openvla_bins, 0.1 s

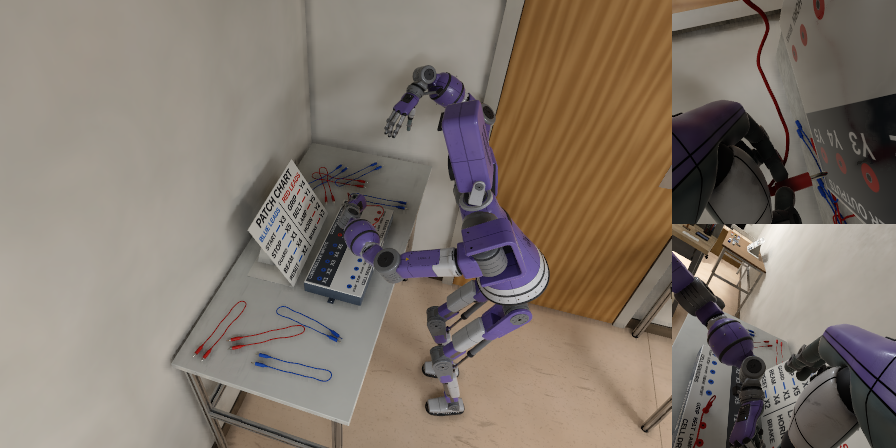R 244 -348 1841, -16 83 53, -61 34 -72, 96, tips 15 -12 123, 21 106 124, 4 106 125, -13 107 122. L 52 -91 2029, -46 -25 85, -86 37 -36, 1, tips 18 -34 106, 19 -56 108, 7 -45 64, -11 -43 57. Base. Camera 1466, -1 -71 -70

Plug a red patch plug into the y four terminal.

128 128 128 128 128 128 255 128 128 128 128 128 128 128 128 128 128 128 128 128 128 128 128 128 128 0 128 128 128 128 128 128 128 128 128 128 128 128 128 128 128
